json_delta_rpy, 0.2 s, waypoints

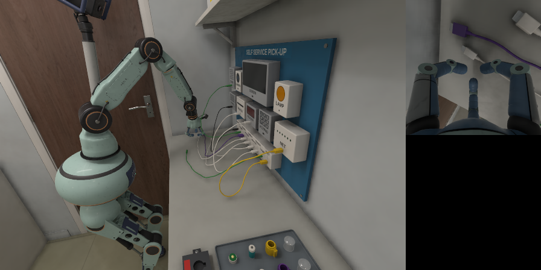R 421 285 32, 7 33 -94, -26 -90 -34, 27, tips 0 -21 132, 19 11 132, -19 11 133. Base. Camera 320 -836 539, 12 90 -42, 98 -17 -9

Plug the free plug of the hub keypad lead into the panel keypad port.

{"arm": {"position": {"x": 16.1, "y": 7.7, "z": -8.5}, "rotation": {"roll": 0.6, "pitch": -1.3, "yaw": 0.5}, "index": {"index_x": -0.4, "index_y": -0.4, "index_z": -0.1}, "middle": {"middle_x": 0.5, "middle_y": -0.4, "middle_z": -0.1}}, "base": {"forward": 0.0, "left": -0.1, "turn_left": 0.0}}
